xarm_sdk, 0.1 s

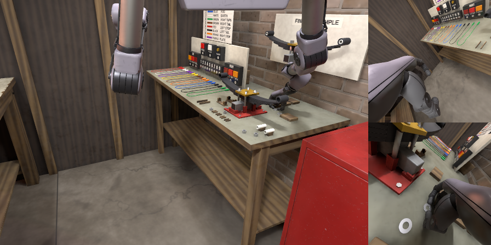R 511 -429 859, 0 0 -100, 92 39 0, 7, tips 15 30 109, 22 60 110, 5 43 74, -11 40 66, -27 38 59. L 441 300 1143, 0 0 -100, -100 1 0, 38, tips 15 -10 115, 24 -82 117, 5 -43 74, -11 -40 66, -27 -38 59. Base. Camera -686 176 1353, 91 -8 -41, -9 -100 -1
right.set_servo_cartesian([510.9, -429.3, 858.7, 179.9, 0.0, 112.9])
right.set_gripper_position(60)
right.move_thumb(15.1, 29.7, 109.0)
right.move_index(22.0, 59.8, 110.3)
right.move_middle(5.0, 43.3, 73.8)
right.move_ring(-11.3, 39.9, 65.9)
right.move_little(-27.1, 37.9, 59.0)
left.set_servo_cartesian([441.2, 299.5, 1143.5, -179.9, 0.0, -90.4])
left.set_gripper_position(335)
left.move_thumb(15.5, -10.0, 114.9)
left.move_index(24.0, -82.4, 116.7)
left.move_middle(5.0, -43.3, 73.9)
left.move_ring(-11.3, -40.1, 65.9)
left.move_little(-27.1, -37.9, 59.0)
base.move(0.0, 0.0, 0.0)

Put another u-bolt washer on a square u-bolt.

right.set_servo_cartesian([510.3, -429.3, 858.0, 180.0, 0.0, 112.9])
right.set_gripper_position(0)
right.move_thumb(16.1, 32.7, 106.0)
right.move_index(22.0, 56.8, 107.3)
right.move_middle(5.0, 43.2, 70.8)
right.move_ring(-11.3, 39.9, 62.9)
right.move_little(-27.1, 37.9, 57.0)
left.set_servo_cartesian([441.0, 299.5, 1143.4, -179.9, 0.0, -90.4])
left.set_gripper_position(333)
left.move_thumb(15.5, -9.9, 114.9)
left.move_index(23.7, -82.4, 116.7)
left.move_middle(5.0, -43.1, 74.0)
left.move_ring(-11.4, -40.0, 65.9)
left.move_little(-27.4, -37.8, 58.8)
